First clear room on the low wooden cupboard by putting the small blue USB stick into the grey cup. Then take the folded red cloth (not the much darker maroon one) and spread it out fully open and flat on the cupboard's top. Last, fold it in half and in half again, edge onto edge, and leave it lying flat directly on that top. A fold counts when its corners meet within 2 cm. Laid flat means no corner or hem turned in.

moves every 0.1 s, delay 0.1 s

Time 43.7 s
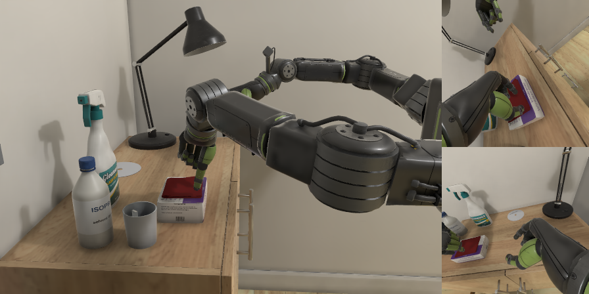C518 R508563501470567432409501541025t515519624i515575625m507543574r490540566l478540559e618539545 L489582438479598499501500400017t515476625i515431625m506457574r490460566l479461560e541542354

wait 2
L501499499
hold
L501500499
L500500499
L500500499
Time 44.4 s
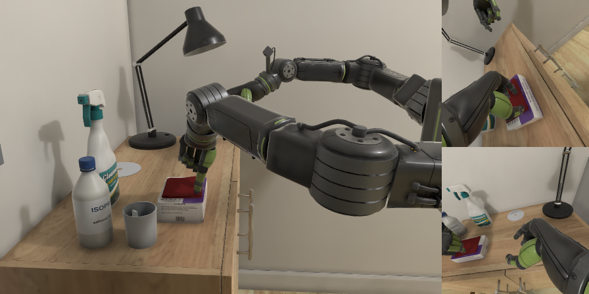C518 R508562501470567432409501541025t515519624i515575625m507543574r490540566l478540559e618539545 L489583438479598499501500400017t515476625i515431625m506457574r490460566l479461560e541543354

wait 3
L501499499
hold
L501500499
hold
hold
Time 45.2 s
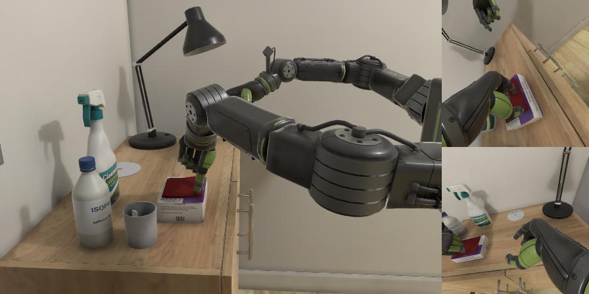C518 R508562501470567432409501541025t515519624i515575625m507543574r490540566l478540559e618539545 L489584438479598499501500400017t515476625i515431625m506457574r490460566l479461560e541543354

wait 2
L500500499
hold
L501500499
hold
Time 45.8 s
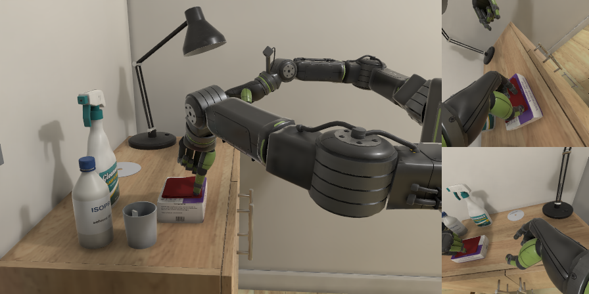C518 R508562501470567432409501541025t515519624i515575625m507543574r490540566l478540559e618539545 L489584438479598499501500400017t515476625i515431625m506457574r490460566l479461560e541543354

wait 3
L500500499
hold
L501500499
L501500499
hold
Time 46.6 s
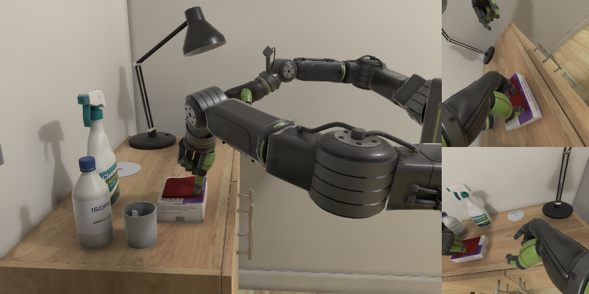C518 R508562501470567432409501541025t515519624i515575625m507543574r490540566l478540559e618539545 L488584438479598499501500400017t515476625i515431625m506457574r490460566l479461560e541543354

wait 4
L501500499
hold
Li500499501
hold
hold
hold
Lt500494500i500506500
L501499499i500507500
Lt500494500i500507500
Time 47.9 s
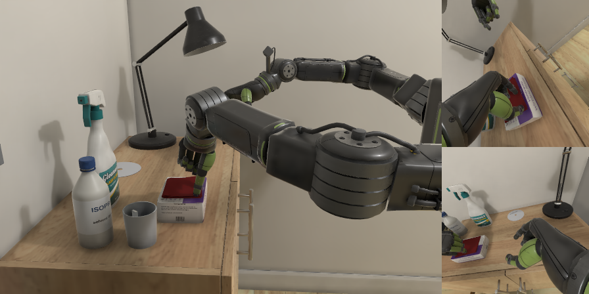C518 R508562501470567432409501541025t515519624i515575625m507543574r490540566l478540559e618539545 L488585438479598500501500400015t515475625i515432626m506457574r490460566l479461560e541543354

L500499499t500495500i501508500
Lt500495500i501508500
Lt500495499i501508499
Lt500494500i501508499
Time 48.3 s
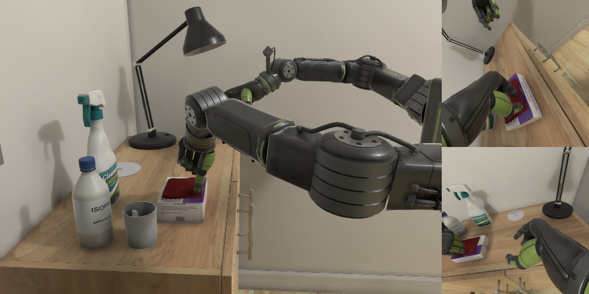C518 R508562501470567432409501541025t515519624i515575625m507543574r490540566l478540559e618539545 L488584438479598499501500400004t515467625i516441626m506457574r490460566l479461560e541543354

Lt500495500i501507499
Lt500495500i501507499
L501498499t500493499i501507498
L501491499t500492499
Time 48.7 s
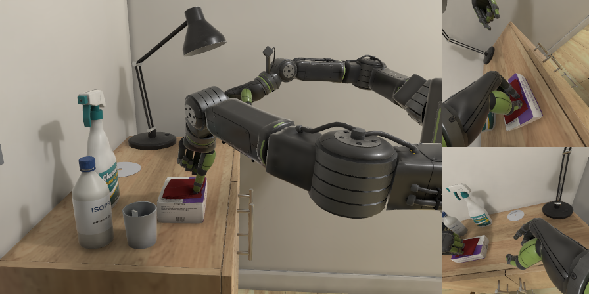C518 R508562501470567432409501541025t515519624i515575625m507543574r490540566l478540559e618539545 L488584438479598499501500400000t515464625i516447626m506457574r490460566l479461560e541543354

L501483499t501493498
L501478500t501489496i502511496m500500498r500500498l500500498
L501479500t502485495i503515495m500500497r500500497l501500497
L501487499m500500497r500500497
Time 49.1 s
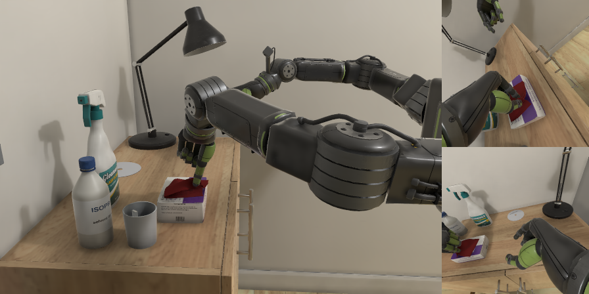C518 R508562501470567432409501541025t515519624i515575625m507543574r490540566l478540559e618539545 L488579438479598499501500400000t515463625i516447626m506456574r490460566l478461559e541540355

Li502515494m500500497r500500497l501499497
Lt501485495m500500497r500500497
Lm500500497r500500497l500500498
Lm500500497r500500497l500500498
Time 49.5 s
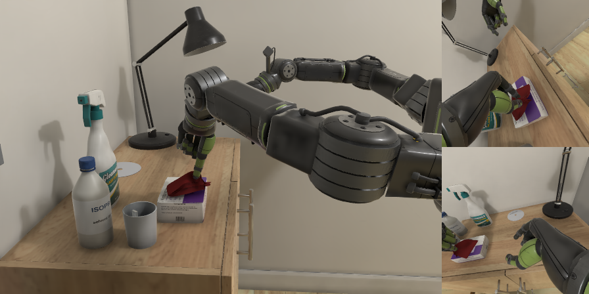C518 R508562501470567432409501541025t515519624i515575625m507543574r490540566l478540559e618539545 L488576438479598499501500400000t515462625i517447626m506456570r490460562l479460555e541539355

Lm500500497l500500498
Lm500500497r500499497l500499498
L501498499m500500497l500499498
L501490501500500501500
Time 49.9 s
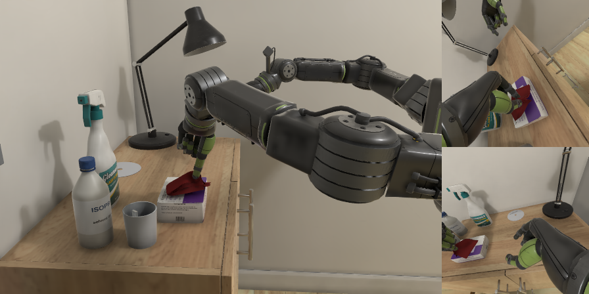C518 R508562501470567432409501541025t515519624i515575625m507543574r490540566l478540559e618539545 L488576438479598499501500400000t515462625i516447626m506456565r490459558l479460553e541539355

L500479502501500502500m500499498r499499499l500499499
L500469504501500503500l500499499
L500462505501499504500m500499499r500499499
L500459507502499505500r500498499
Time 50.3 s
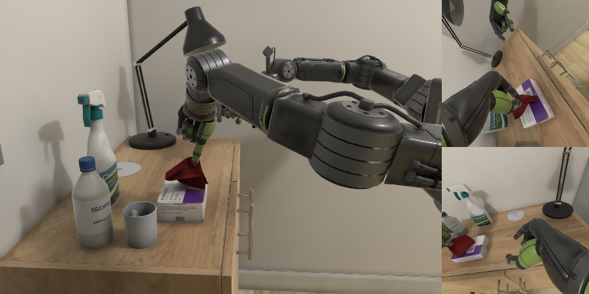C518 R508562501470567432409501541025t515519624i515575625m507543574r490540566l478540559e618539545 L488566439476597500501501400000t515462625i516447626m506455563r490459557l478458551e541535356

L499459510502500506500
L499462516502500506500
L500466522503500506500
L500470526503500507500
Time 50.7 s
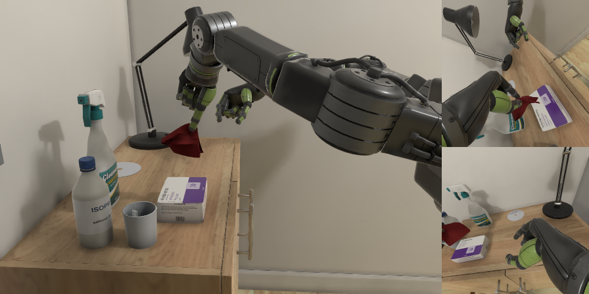C518 R508562501470567432409501541025t515519624i515575625m507543574r490540566l478540559e618539545 L487547447467594504502504400000t514462625i516447626m506455563r490457556l478458551e544525365

L500474528503499507500e510483528
L500479526502499506500e512484527
L500484519502500505500
L500490510
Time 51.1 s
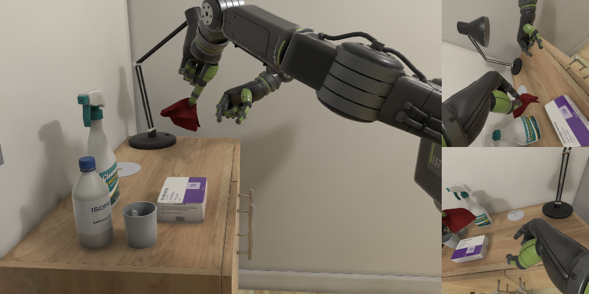C518 R508562501470567432409501541025t515519624i515575625m507543574r490540566l478540559e618539545 L486539457459591506502507400000t514462625i516447626m506455563r490457556l478458551e547519374

Lt502485495
L501499499501500501500
hold
L501499499
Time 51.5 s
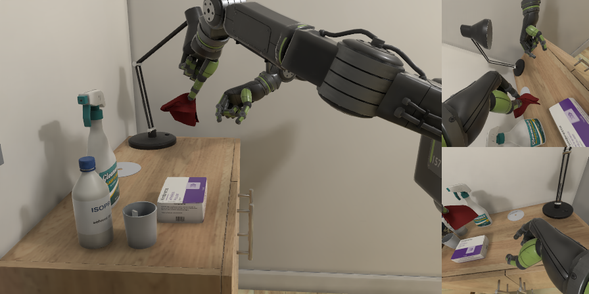C518 R508562501470567432409501541025t515519624i515575625m507543574r490540566l478540559e618539545 L486538459458590507502509400000t514462625i516447626m506455563r490457556l478458551e548518376

hold
hold
hold
hold
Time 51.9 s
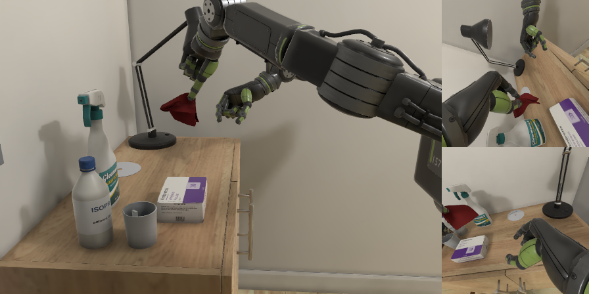C518 R508562501470567432409501541025t515519624i515575625m507543574r490540566l478540559e618539545 L486538459458590507502509400000t514462625i516447626m506455563r490457556l478458551e548518376

hold
hold
hold
hold
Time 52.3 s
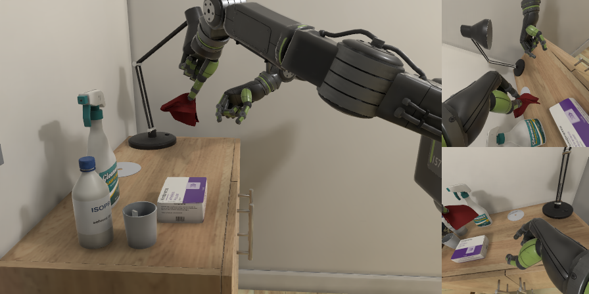C518 R508562501470567432409501541025t515519624i515575625m507543574r490540566l478540559e618539545 L486538459458590507502509400000t514462625i516447626m506455563r490457556l478458551e548518376

hold
hold
R500498489497505503500t500506500i500494500
R500496479493511507500i500490500
R501495473491513509500i500495500
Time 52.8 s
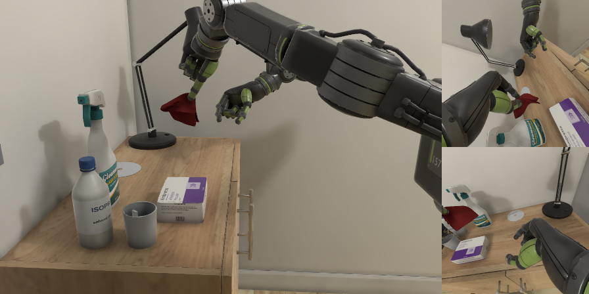C518 R507562499467565432410500544023t515520624i515573625m507543574r490540566l478540559e618539545 L486538459458590507502509400000t514462625i516447626m506455563r490457556l478458551e548518376

R501495473491513508500t500505500i500495500
R500496472490514508500t500504500e492504500
R499495472490514509500t500501500e486505499
R499495472490515510500t500509497i501489497m500500498r500500499l501500499e479502497
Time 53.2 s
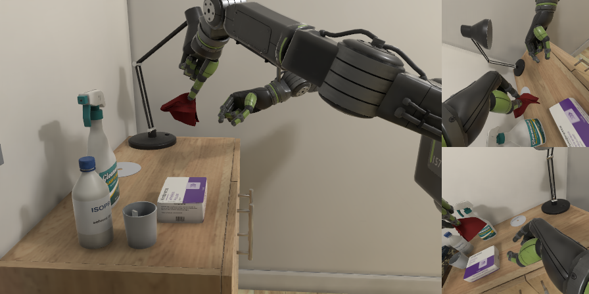C518 R507560488446550433421496561012t515527625i515566626m507543574r490540566l478540559e617540545 L486538459458590507502509400000t514462625i516447626m506455563r490457556l478458551e548518376

R499494472490516511500t500502500i500499500m499500500r500500501l501500500
R498493473490514510500m500500501r500500501
R498494478491512509500t500497501
R498496480492511508500e468515491
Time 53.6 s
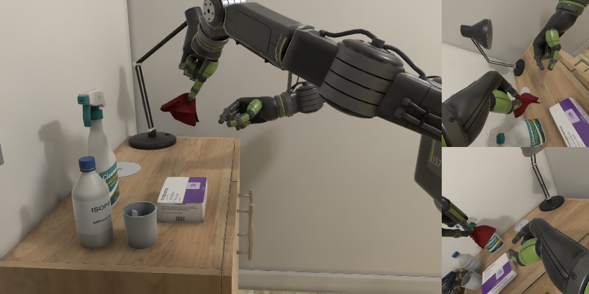C518 R505558476426531441437497577007t515531624i515562625m506543574r490540566l479540559e605540542 L486538459458590507502509400000t514462625i516447626m506455563r490457556l478458551e548518376

R497496479494510508500e465534487 Le500501502
R496497477495511509500e460544479
R495496475495512511500e457545471
R493496472495513513500e456545463
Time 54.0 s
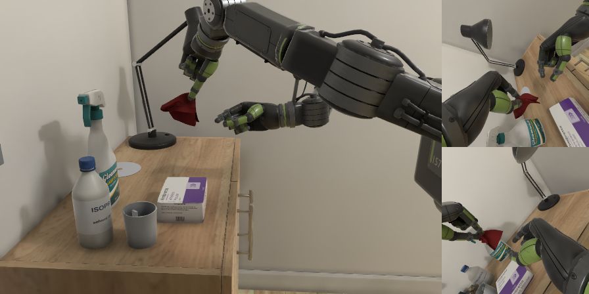C518 R503556468414515451450498587009t515529624i515564626m507543575r490540567l479540559e590552536 L486538459458590507502509400000t514462625i516447626m506455563r490457556l478458551e548519376

R491496471495514514500e456540454
R490496471495515515500e461537451
R490496472495515515500e467534448
R491497475496513514500e476529451
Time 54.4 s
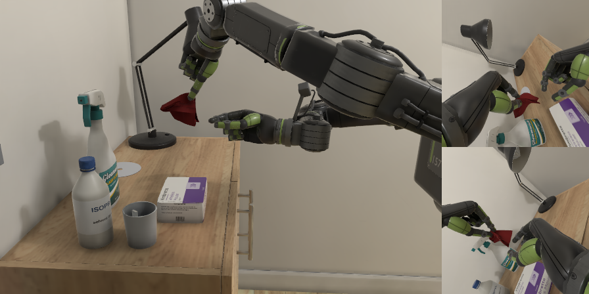C518 R499554457405494470470498595009t515529624i515564626m507543575r490540567l479540559e571570517 L486538459458590507502509400000t514462625i516447626m506455563r490457556l478458551e548519376

R493498479497511512500e484523458
R497498488498507507500e492513476
R500498495499502502500
hold
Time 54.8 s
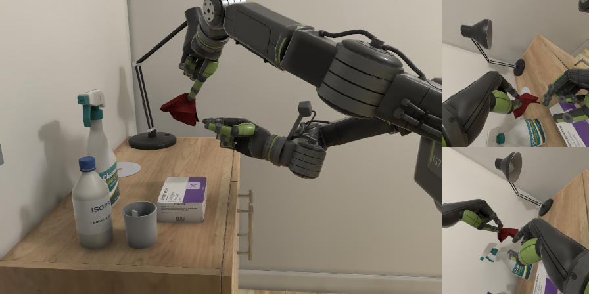C518 R496553450404477487486500599009t515529624i515564626m507543575r490540567l479540559e564580500 L486538459458590507502509400000t514462625i516447626m506455563r490457556l478458551e548518376

hold
hold
hold
hold
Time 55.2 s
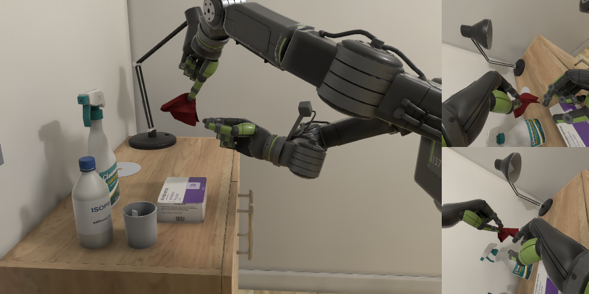C518 R496552450404477486486500599009t515529624i515564626m507543575r490540567l479540559e564580500 L486538459458590507502509400000t514462625i516447626m506455563r490457556l478458551e548518376

hold
hold
R494499499e501506497
R487499500e502511494
R485498501e503512494
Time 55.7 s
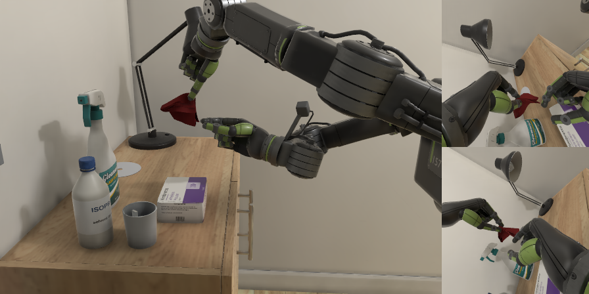C518 R494553449404477486486500599009t515529624i515564626m507543575r490540567l479540559e564581500 L486538459458590507502509400000t514462625i516447626m506455563r490457556l478458551e548519376

R486498503e504511495
R491498508e507511499
R496498512e510512504
R499499514e510510507
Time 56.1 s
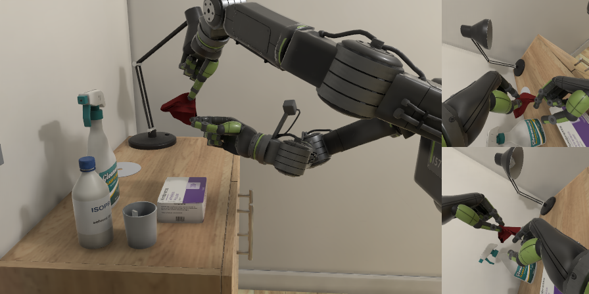C518 R488552453403478486486500599009t515529624i515564626m507543575r490540567l479540559e566586498 L486538459458590507502509400000t514462625i516447626m506455563r490457556l478458551e548518376

R501499512e509507508
R502498508e505503505
Re502501502
hold
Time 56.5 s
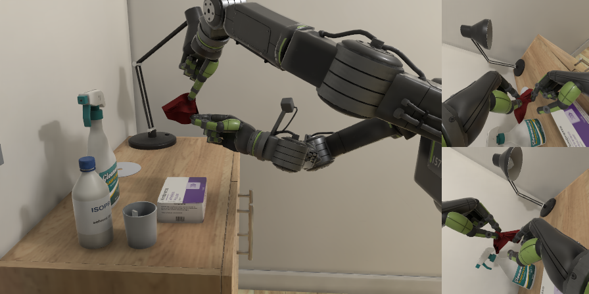C518 R488552457403478486486500599009t515529624i515564626m507543575r490540567l479540559e569589500 L486538459458590507502509400000t514462625i516447626m506455563r490457556l478458551e548519376

hold
hold
hold
hold
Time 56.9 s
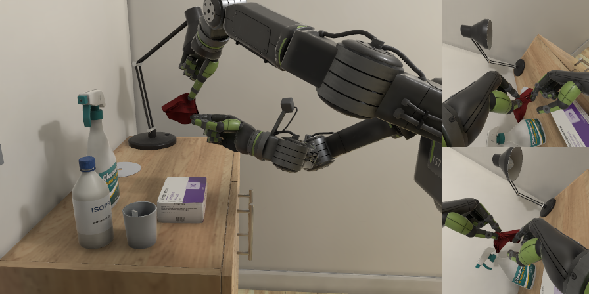C518 R488552457403478486486500599009t515529624i515564626m507543575r490540567l479540559e570589500 L486538459458590507502509400000t514462625i516447626m506455563r490457556l478458551e548519376

hold
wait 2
R499496502
R498494504e502504500
R498492504e503506498
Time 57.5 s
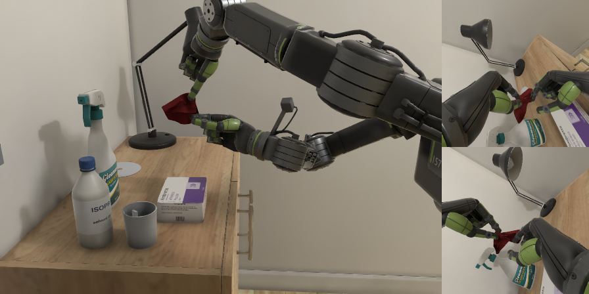C518 R488552458404478486486500599009t515529624i515564626m507543575r490540567l479540559e569588501 L486538459458590507502509400000t514462625i516447626m506455563r490457556l478458551e548519376

R499491501e501505497
R500490500e500503496
R500491499e500503496
Re500501498
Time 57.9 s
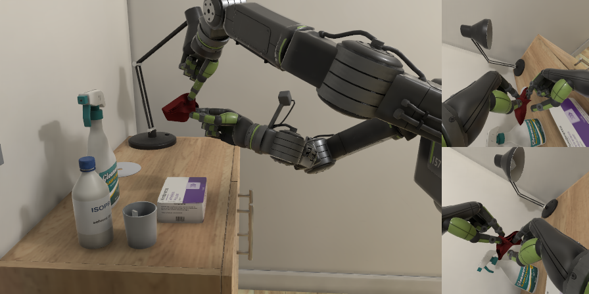C518 R487549459403478486486500599009t515529624i515564626m507543575r490540567l479540559e570590499 L486538459458590507502509400000t514462625i516447626m506455563r490457556l478458551e548519377

hold
hold
hold
R501498499
hold
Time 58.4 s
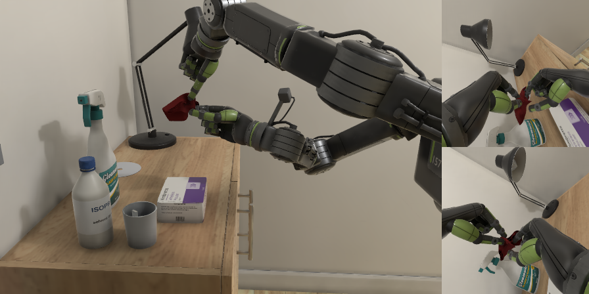C518 R487547459403478487486500599009t515529624i515564626m507543575r490540567l479540559e570591499 L486538459458590507502509400000t514462625i516447626m506455563r490457556l478458551e548519376

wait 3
Rt500505500i501494500
hold
Ri501494500
Rt500504500i500494500
Ri500494500
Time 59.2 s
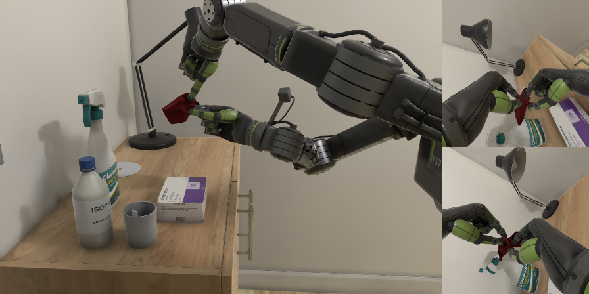C518 R487547459403478487486500599002t515534624i516558626m507543575r490540567l479540559e570591498 L486538459458590507502509400000t514462625i516447626m506455563r490457556l478458551e548519376

Rt500504500i501494499
Rt500504500i501493498
Rt500504500
Rt500505500
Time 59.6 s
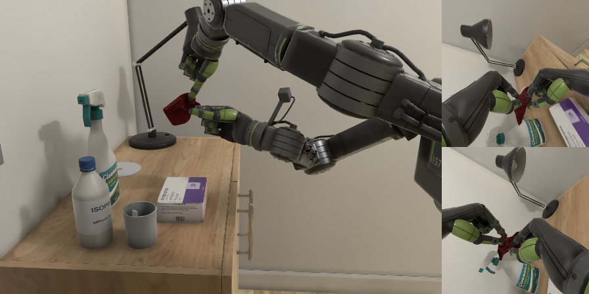C518 R487547459403478486486500599000t515537624i517552625m507543575r490540567l479540559e570591498 L486538459458590507502509400000t514462625i516447626m506455563r490457556l478458551e548519376

Rt500506499
Rt500507499
Rt500505499i500499500r500500499
Rt501508497i501494498m500500499
Rt501512496i502489496m500500497r500500497l500500497
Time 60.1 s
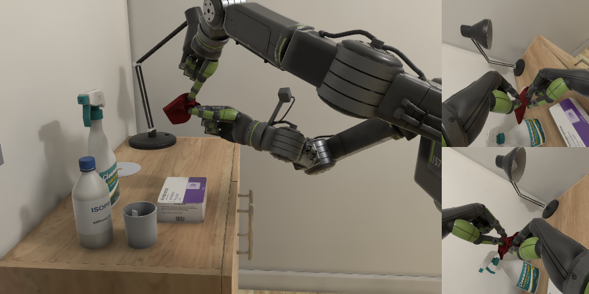C518 R487547459403478486486500599000t515539625i516553626m507543575r490540566l479540559e570591498 L486538459458590507502509400000t514462625i516447626m506455563r490457556l478458551e548519376

Rt501514495i502486495r500500497
Rm500500497r500500497
Rm500500497r500500497l501500498
Rm500500497r500500497l501501498
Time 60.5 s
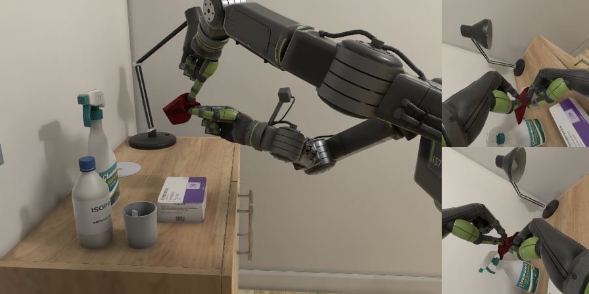C518 R487547459403478487486500599000t515539625i516552626m507543571r490540563l479540556e570591498 L486538459458590507502509400000t514462625i516447626m506455563r490457556l478458551e548519376

Rm500500497r500500497l500501498
Rm500500497r500500497l500500498
Rm500500497l500500498
Rm500500497r500501497l500501498
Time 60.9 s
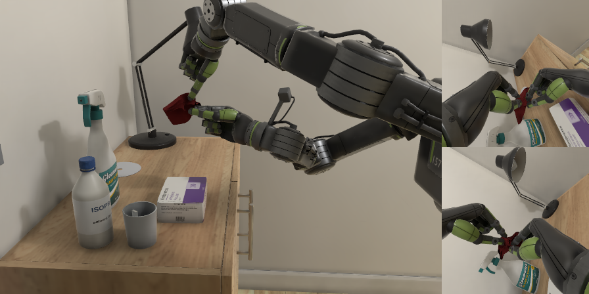C518 R487547459403478487486500599000t515540625i516552626m507544567r490540559l479540554e570591498 L486538459458590507502509400000t514462625i516447626m506455563r490457556l478458551e548519376

Rm500500497l500501498
hold
Rm500501498r500501499l500501499
hold
Rm500501499r499502499
